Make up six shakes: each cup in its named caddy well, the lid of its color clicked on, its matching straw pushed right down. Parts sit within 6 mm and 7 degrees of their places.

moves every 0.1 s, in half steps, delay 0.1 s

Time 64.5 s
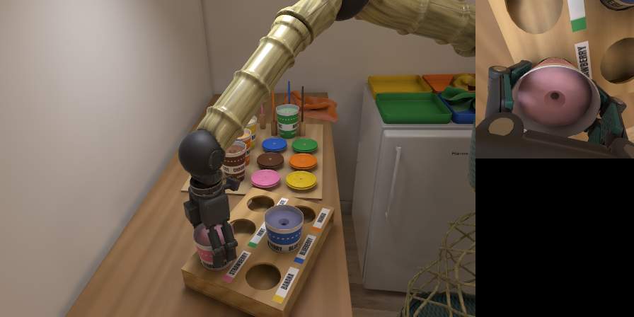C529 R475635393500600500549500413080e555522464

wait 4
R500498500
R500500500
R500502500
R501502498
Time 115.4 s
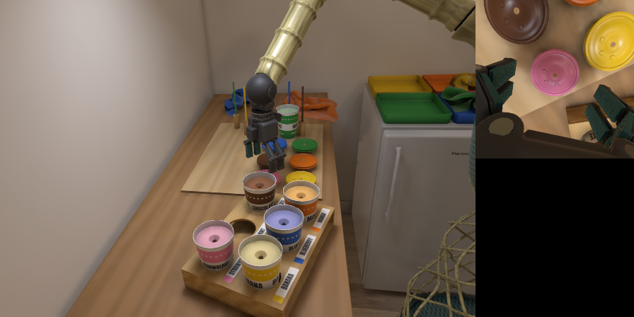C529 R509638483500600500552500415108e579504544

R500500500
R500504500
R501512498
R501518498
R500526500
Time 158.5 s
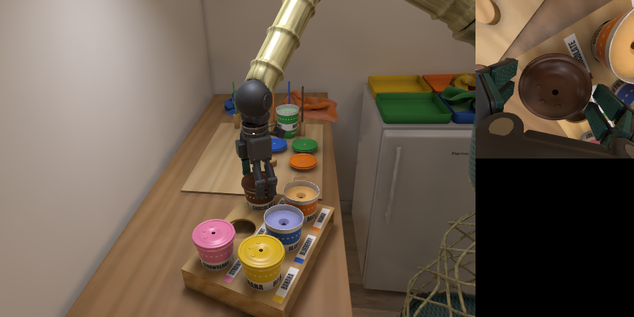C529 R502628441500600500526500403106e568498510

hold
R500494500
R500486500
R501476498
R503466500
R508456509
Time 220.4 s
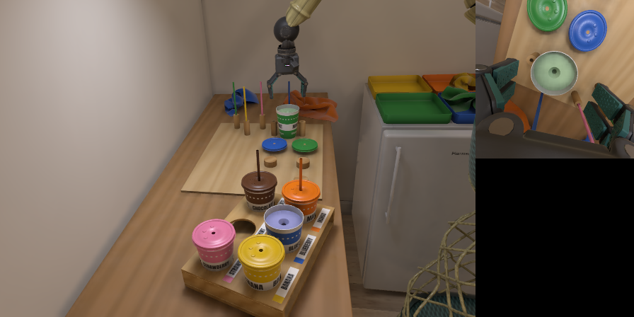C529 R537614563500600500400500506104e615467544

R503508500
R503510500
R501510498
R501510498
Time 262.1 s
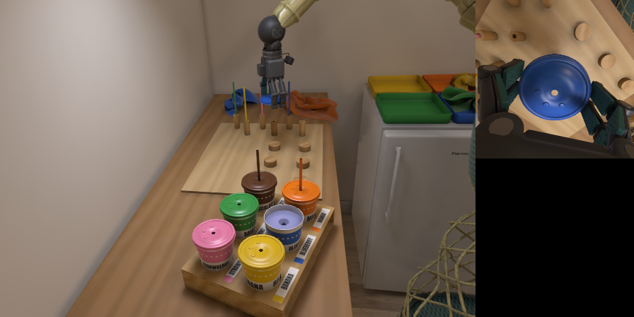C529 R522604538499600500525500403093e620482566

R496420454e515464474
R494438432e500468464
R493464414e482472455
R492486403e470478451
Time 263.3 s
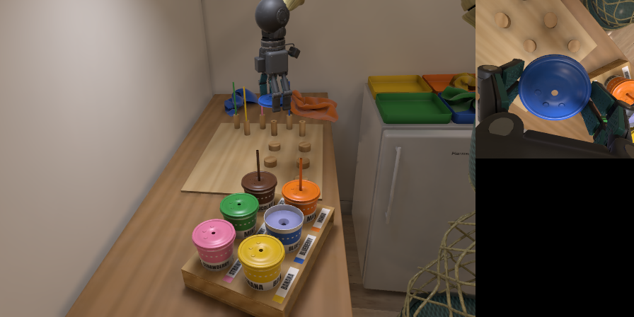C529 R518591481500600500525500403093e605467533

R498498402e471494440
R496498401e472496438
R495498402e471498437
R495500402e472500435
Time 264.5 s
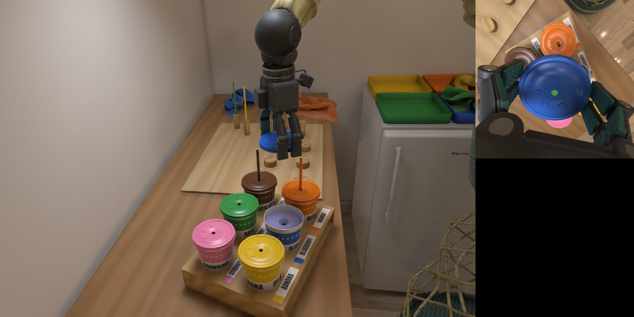C529 R514590416500600500525500403093e587469487

R496530421
R497552442
R498566470
R499566492
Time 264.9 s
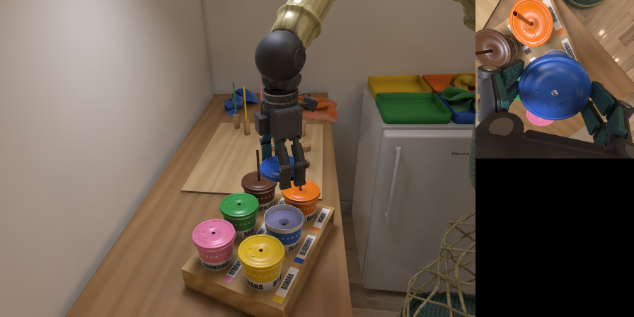C529 R514600403500600500525500403093e582475475

R502556501
R500544503
R500530500
R502520501e490512500
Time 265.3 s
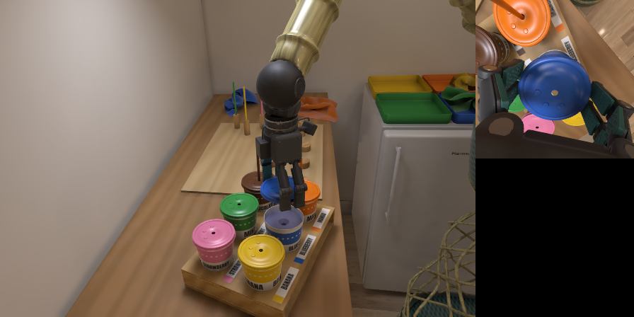C529 R514610403500600500525500403093e578479473

R502510501
hold
hold
hold
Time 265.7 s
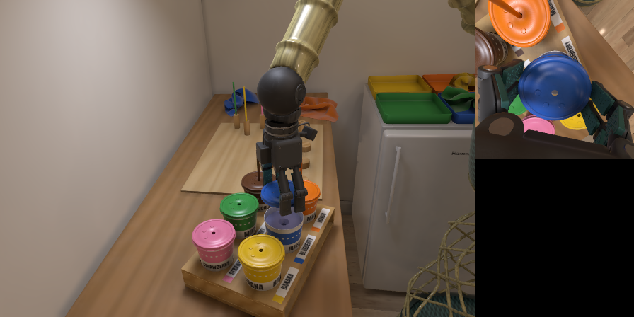C529 R514612403500600500525500403093e578480473

R500502500
R500506500
R500512500
R500520500
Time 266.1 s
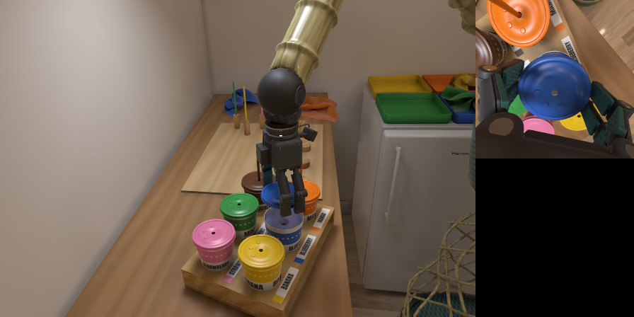C529 R514613403500600500525500403093e577481473

R502528501
R500532503
R500534500
R501534498
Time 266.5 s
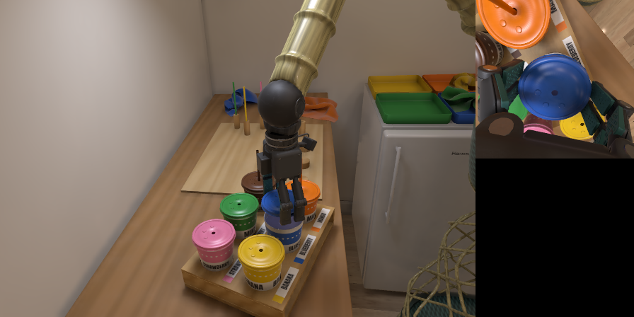C529 R514620403500600500525500403093e575484471

R501528498
R500520500
R502514501
R502510501
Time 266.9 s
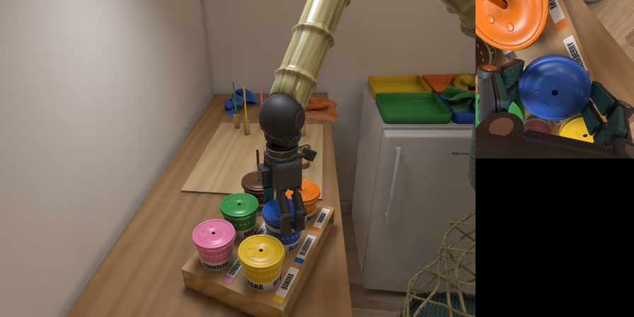C529 R514625403500600500525500403093e573486469

hold
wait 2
R500500500
R500504497
R500506497
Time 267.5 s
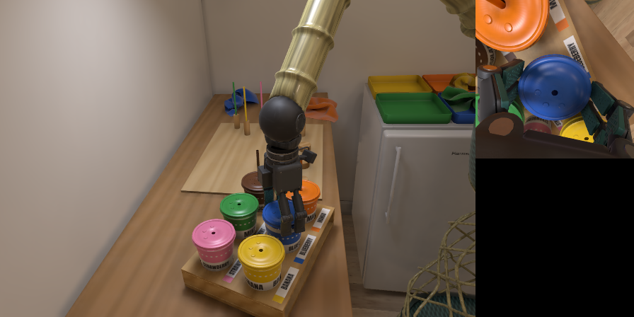C529 R514626403500600500525500403093e573486469

R500506500
R502506501
R502506501
R500506500
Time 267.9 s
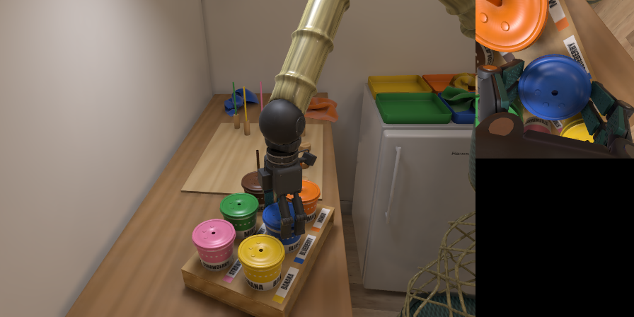C529 R514627403500600500525500403093e573487469

R501506498
R501508498
R500508500e495508504
R500508500
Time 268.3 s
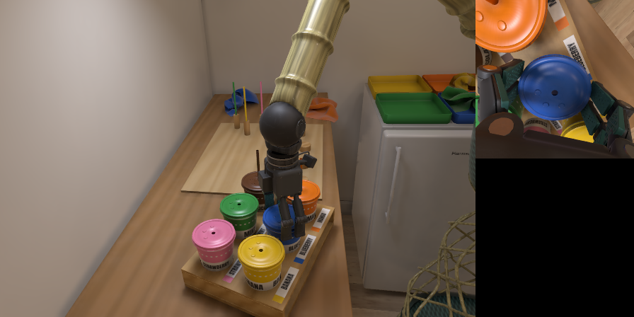C529 R514628403500600500525500403093e572488468

R500500500
hold
hold
hold
hold
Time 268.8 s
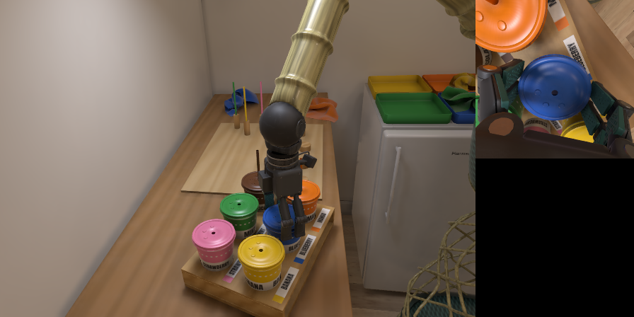C529 R514628403500600500525500403093e572488469

hold
hold
R500498500
R500494500
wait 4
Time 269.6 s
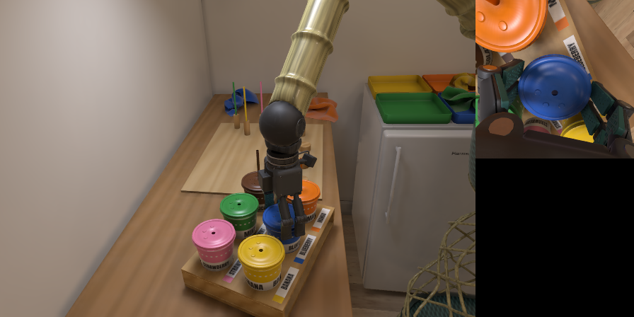C529 R514628403500600500525500403093e572488469

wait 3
R500500500
R500504500
hold
R502500501500500500514
R502500501500500500513
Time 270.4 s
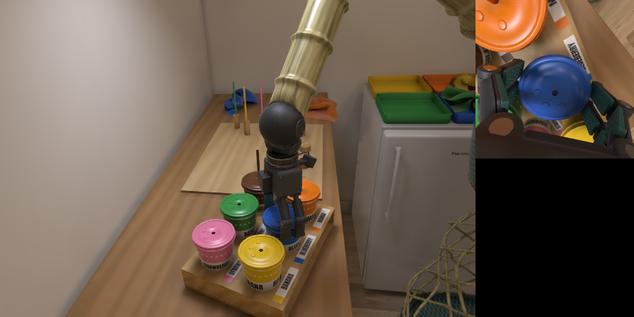C529 R514628403500600500525500403093e572488469

hold
hold
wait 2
R501494498
R501484498
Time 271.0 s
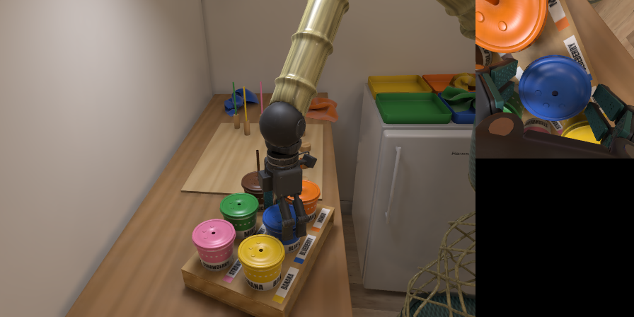C529 R514628403500600500525500403106e572488469

R500472500
R500462500
R500448500
R502436501
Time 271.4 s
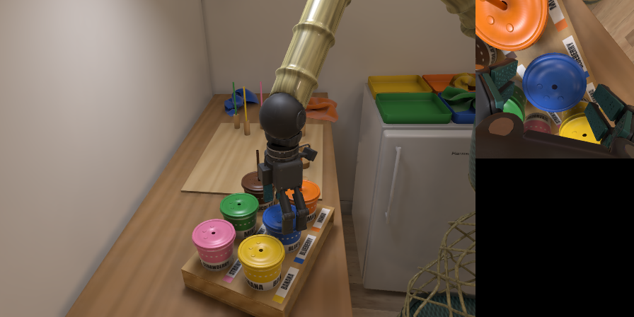C529 R514623403500600500525500403106e574485470

R502422501
R502414501501500498503e529464525
R498408509501500498503e527464534
R496414522500500500492
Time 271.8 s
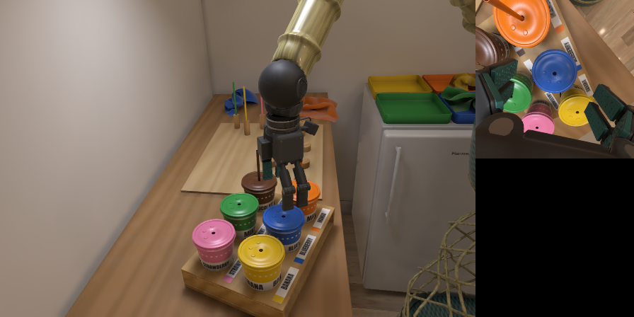C529 R514606403500600500525500403108e580477474

R492432552
R491454577500500500494
R489476593
R487490599501500498496e511498574
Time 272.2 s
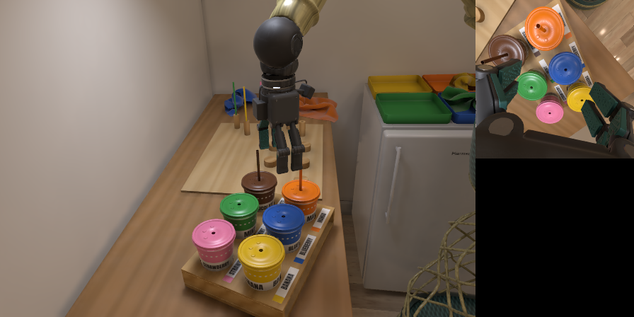C529 R513591416499600500525500403096e588469488

R488496597
R490500598500500500495
R488500597
R488500597501500498495
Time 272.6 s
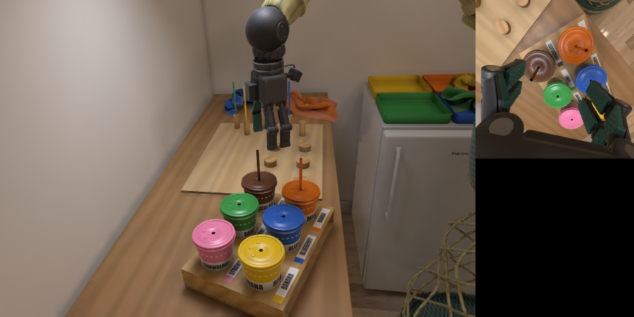C529 R510590438499600500525500403087e590469504

R485500595e510508566
R485502595500500500495e511508567
R488500597e515506562
R491500597503500500496e517508559
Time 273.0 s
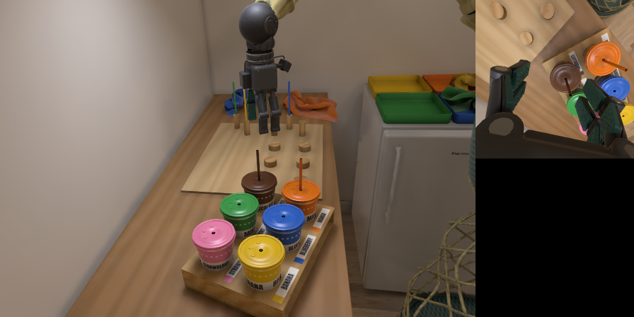C529 R507590459500600499525499403078e593471519

R489500595
R486500596500500500495
R486498596
R489498595502500501496e517512553
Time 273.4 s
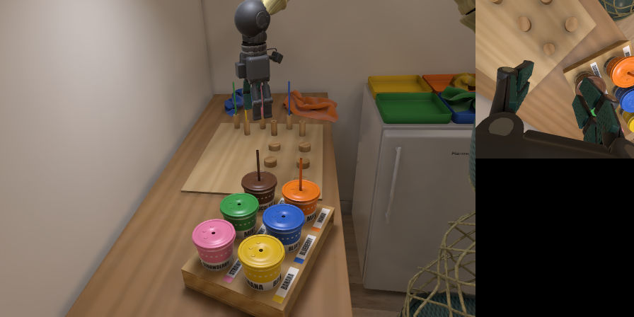C529 R504590480500600499526499403069e597473532

R489498595e517514553
R488500597501500498495e516518551
R488502597e516520548
R489500595502500501495e516518548
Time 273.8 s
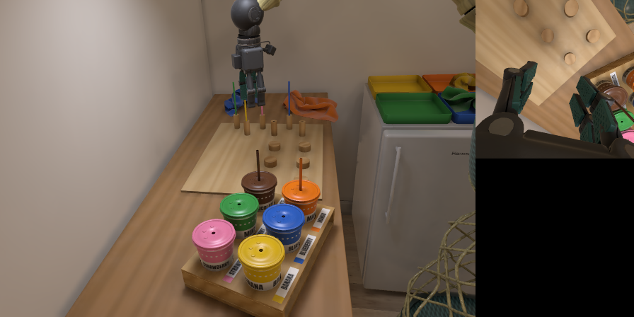C529 R502590502500600499526499403060e601477543

R489500595502500501500e517518546
R488498594502500501496e515520542
R488500597e514522541
R488500597500502500495e512522540
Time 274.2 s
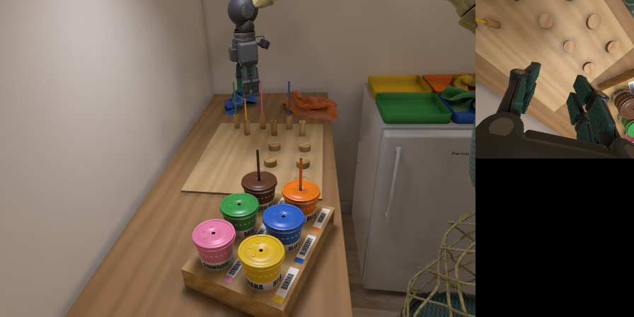C529 R500590523500600500526500403051e605482554

R488500594e510524536
R488500594503500500496e509526535
R488500594
R489498593500500500495
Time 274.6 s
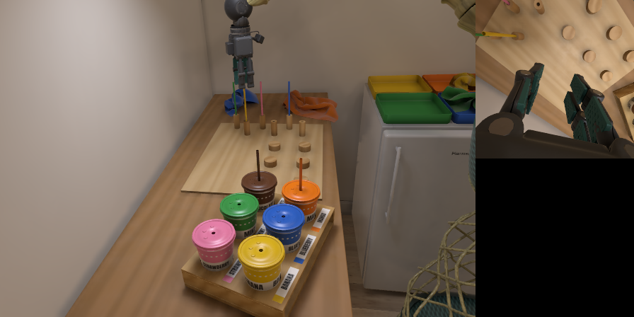C529 R497590544500600500525500403042e607487562

R490500591
R490504588
R490510578e499528524
R491516564502500501497e498528522
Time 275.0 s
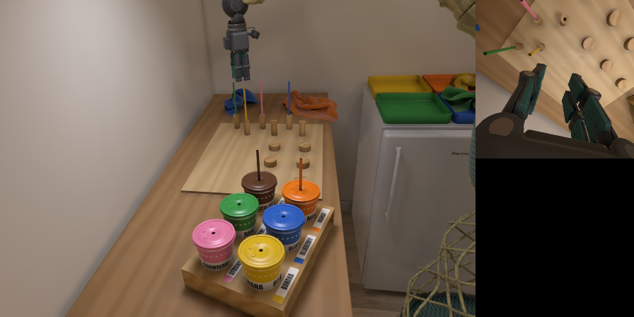C529 R495591564500600499525499403038e608493568

R494524544e495522514
R498528526e494518508
R499522512e494512505
R499516502e496508502
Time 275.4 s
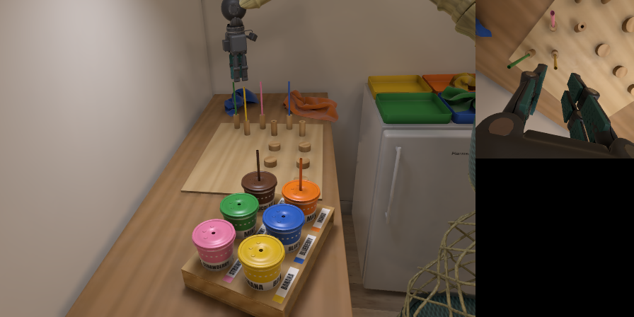C529 R494596573500600499525499403035e607498570

R500506497e497502500
hold
hold
hold
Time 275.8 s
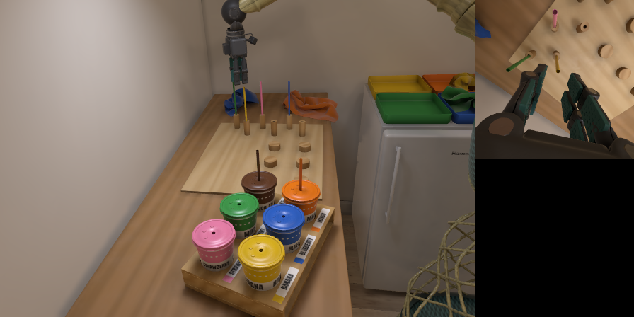C529 R493598573500600500525500403035e606498570

R501502498500500500503
R501506498500500500497
R500512500
R500518500500500500496
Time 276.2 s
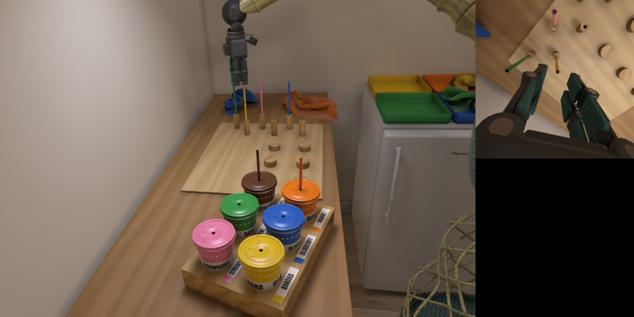C529 R494599573500600500525500403032e606499571

R501526498
R501532498500500500497
R501534498
R501534498
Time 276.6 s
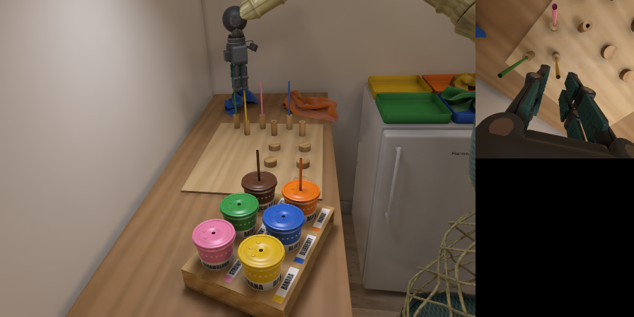C529 R494606573500600499525499403026e604501571

R501528498
R500520497
R500514497e498508503
R501508498502500501503e499508504
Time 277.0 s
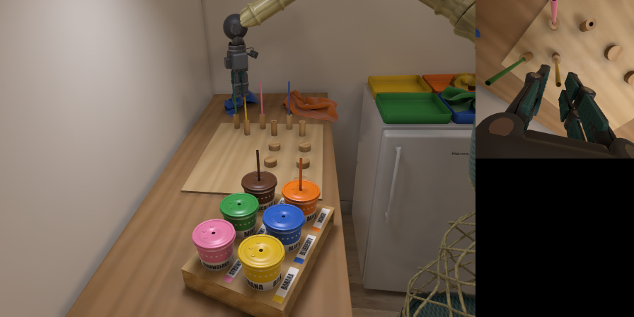C529 R494611573500600499525499403026e603503571

R502504501
R501500498500500500500
R500498497500500500495
hold
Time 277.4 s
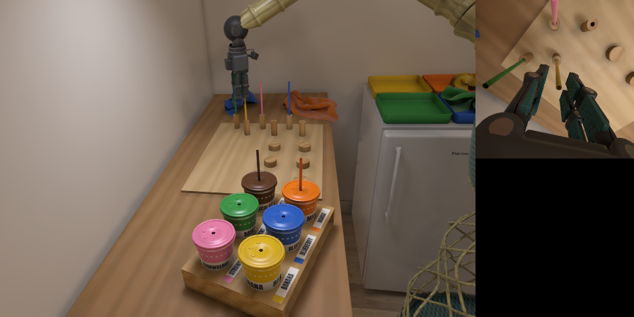C529 R494612573500600500525500403029e603504572

hold
hold
hold
R501500498500500500476
hold
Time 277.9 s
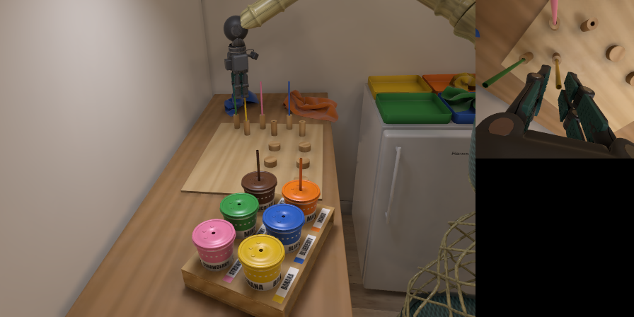C529 R494612573499600500525500403024e603503572

hold
hold
R498498499
hold
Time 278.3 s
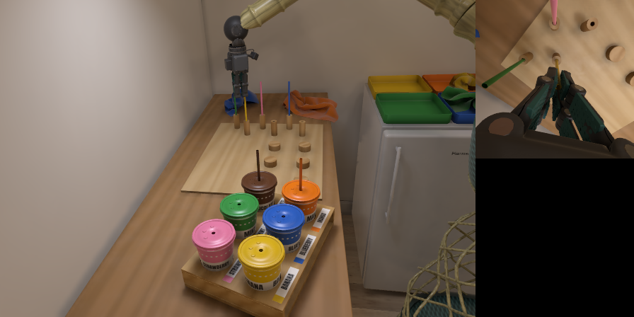C529 R494612573499600500525500403005e603504572

hold
hold
R501494498
R501488498
R501478498
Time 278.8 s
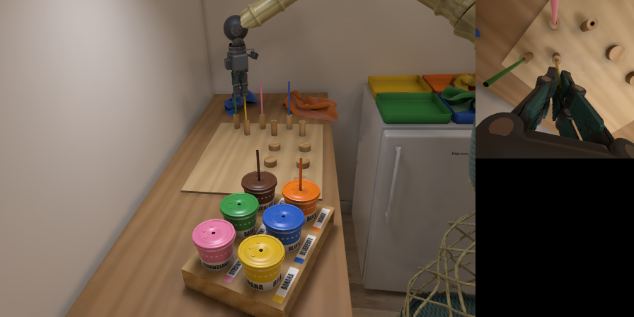C529 R494610573499600500525500403005e604503571

R501470498
R500458497
R500450497
R498440499
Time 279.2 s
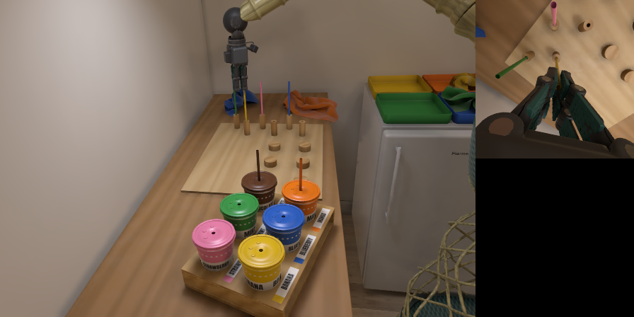C529 R494602573499600500525500403005e606499570

R500430500e512478497
R500418500e515476497
R500412500e516474492
R500406500e514470488
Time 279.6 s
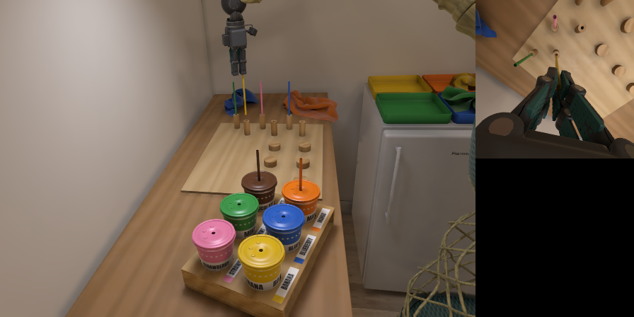C529 R494585573499600500525500403005e609494569

R500400497e514468485
R500398490e512468481
R503402480e510468477
R500410457e506464472
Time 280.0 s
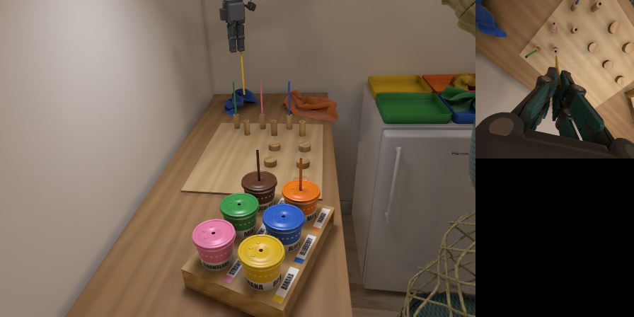C529 R494563572499600500525500403005e613486566

R500424434e503462467
R501446414501500498500e500464464
R502466403e497470465
R502484400
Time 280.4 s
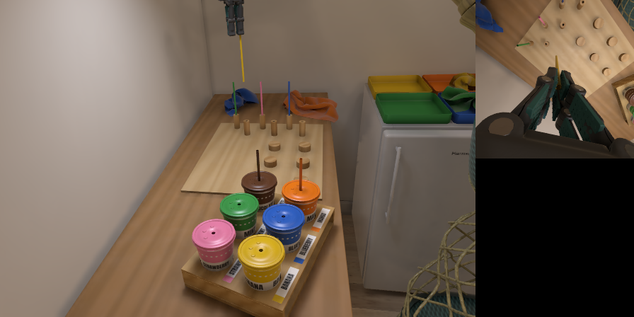C529 R494551554500600501525501403005e613478558

R501494397
R501498397
R504500397e491480465
R504500397e490482467
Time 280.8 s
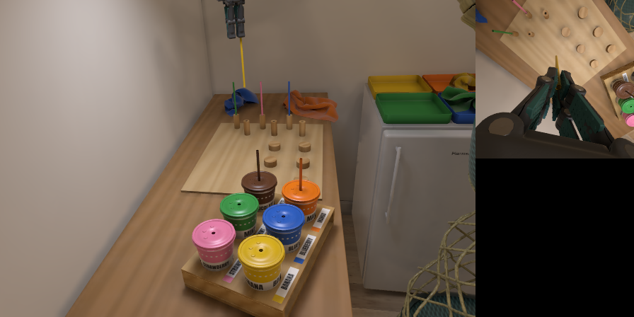C529 R494550532500600501525501403005e612473549

R503498398e487482462
R501498397
R501500394
R501500397
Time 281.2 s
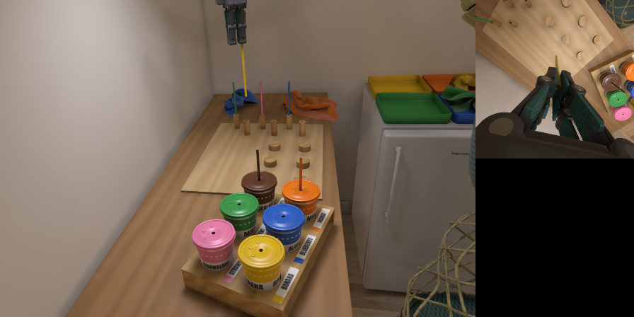C529 R495550509500600501525501403005e609468539

R503500398e482488455
R500498399e482492455
R498498398e479490448
R501500394e480490447
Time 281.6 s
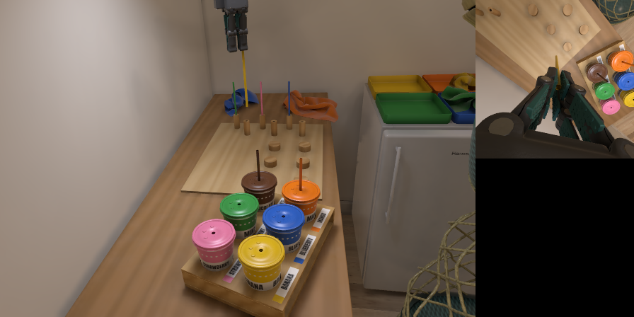C529 R495550487500600501525501403005e604466528

R503500396
R503500398
R500500399
R501500397
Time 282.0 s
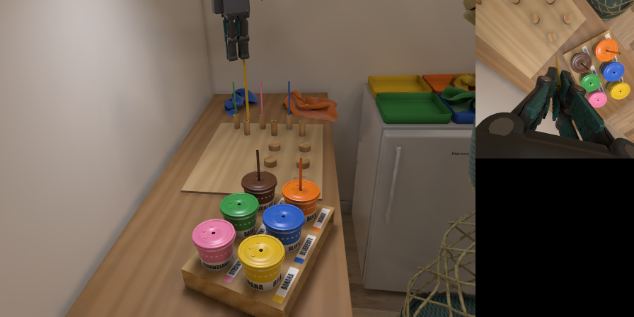C529 R495550467500600501525501403005e601464518

R503498396e480500444
R504498397
R503500398
R503500398
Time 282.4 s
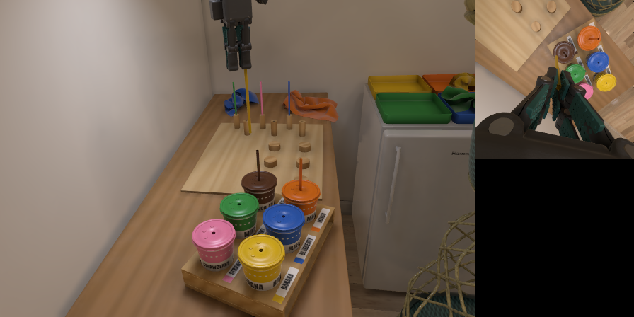C529 R495550442500600501525501403005e596463500

R504500397
R503498396e482510438
R503498398
R500500399
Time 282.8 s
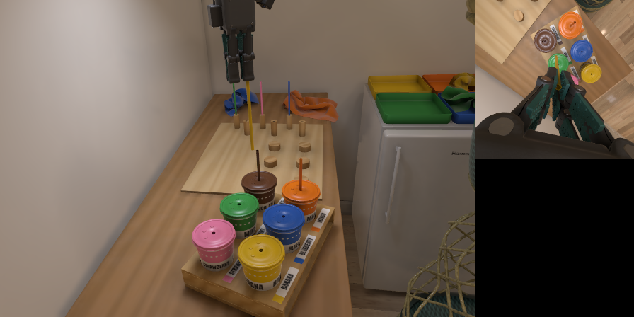C529 R496550419500600501525501403005e592465486

R501500397
R503500396
R504502397e484522432
R502504400e479528438
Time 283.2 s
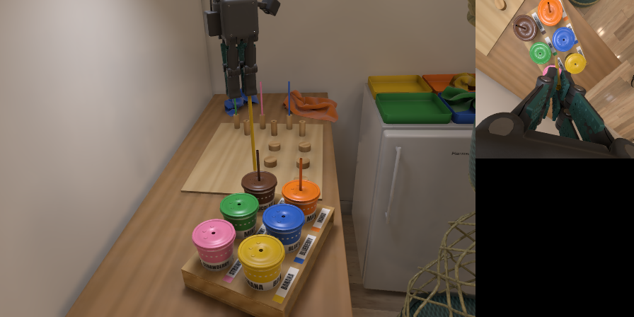C529 R496550397500600501525501403005e589469469

R501510404e468538453
R500530419e462544471
R501554440e458548485
R499564469e467538497
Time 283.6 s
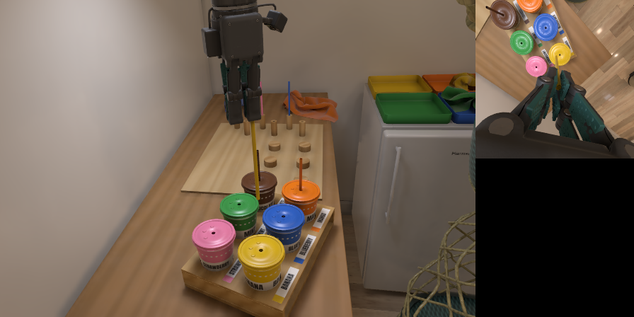C529 R496556379500600501525501403005e581478461

R500568490e479526501
R501562498e486516502
R500554500
R500542500
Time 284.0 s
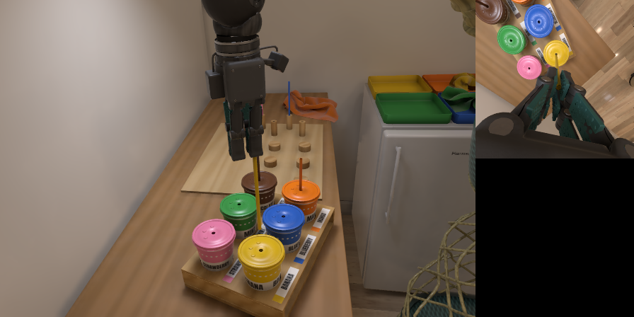C529 R496570377500600500525500403005e577483461

R500534500
R502522501
R503514500
R500506500
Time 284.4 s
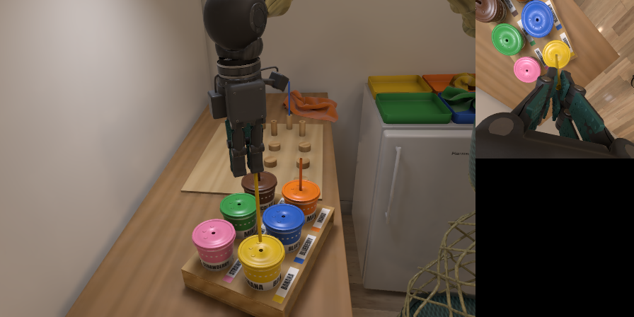C529 R496576377500600500525500403005e576484460

R500502500
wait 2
R500500500
R501504498
R501508498
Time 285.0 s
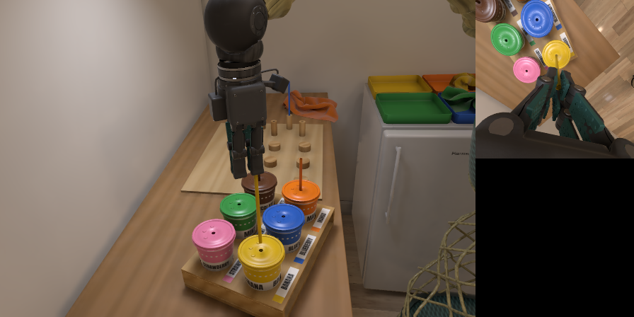C529 R496576377500600500525500403005e576484460

R500508500
R500508500
R500508500
R500508500
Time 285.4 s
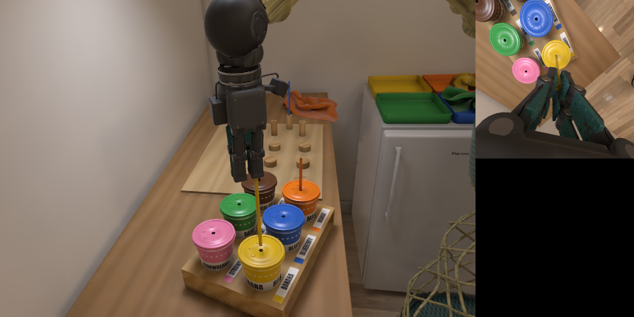C529 R496578377500600500525500403005e576485460

R500508500
R500506500
R500506500
R501506498
